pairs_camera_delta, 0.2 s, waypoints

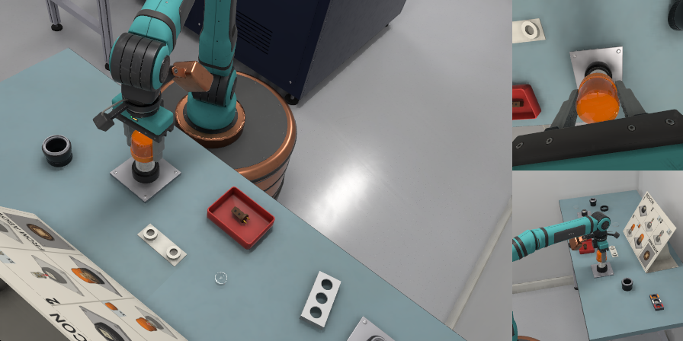R -230 -47 959, -15 61 78, -85 -48 21, 56. Camera 854, 15 -60 -78

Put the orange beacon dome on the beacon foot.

position x=+0 y=+2 z=+1 rotation rx=-0.2 ry=+0.0 rz=-0.2 grip=-6
